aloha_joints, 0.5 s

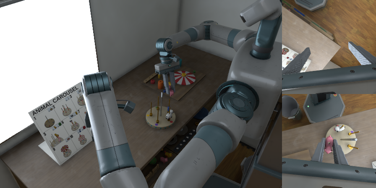R joints 70 45 -78 119 -85 89 -75, 441 -164 925, -29 18 -94, 54 84 -1, 25. L joints 106 86 -79 125 107 -111 75, 384 481 1154, 0 0 -100, -55 83 0, 128. Torso joints 745. Base. Camera 19 877 1818, 39 -67 -63, -86 -50 -1
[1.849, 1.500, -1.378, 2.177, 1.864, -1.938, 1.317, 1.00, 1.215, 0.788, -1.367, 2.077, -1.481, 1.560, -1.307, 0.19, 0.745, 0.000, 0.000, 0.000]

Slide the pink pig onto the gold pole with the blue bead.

[1.849, 1.502, -1.378, 2.176, 1.864, -1.937, 1.316, 1.00, 1.195, 0.727, -1.387, 2.053, -1.508, 1.562, -1.357, 0.13, 0.745, 0.000, 0.000, 0.000]
